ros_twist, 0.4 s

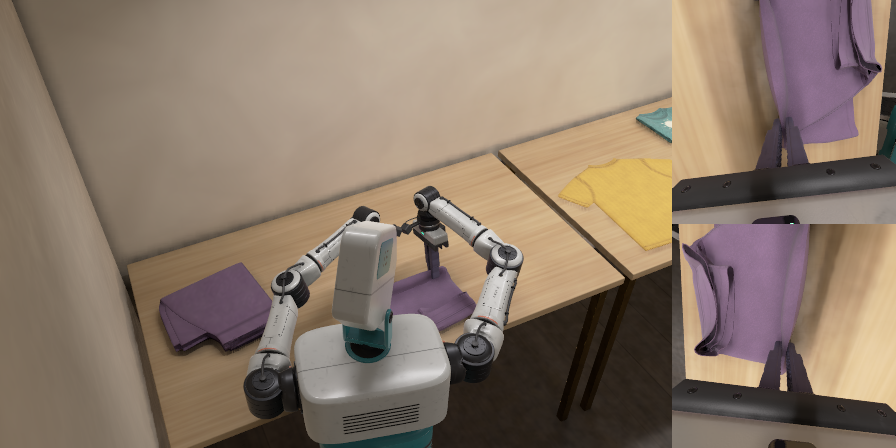R 520 -287 832, -21 -6 -98, 94 26 -22, 9. L 470 -101 835, -21 -6 -97, -94 -26 22, 8. Base. Camera -828 147 2278, 75 -8 -66, -16 -99 -6

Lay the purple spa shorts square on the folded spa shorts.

right_twist: {linear: {x: -0.006, y: -0.001, z: 0.064}, angular: {x: 0.00, y: -0.03, z: 0.00}}
right_gripper: {position: 0.005}
left_twist: {linear: {x: -0.007, y: -0.006, z: 0.058}, angular: {x: 0.01, y: -0.01, z: 0.00}}
left_gripper: {position: 0.005}
cmd_vel: {linear: {x: 0.000, y: 0.000}, angular: {z: 0.000}}
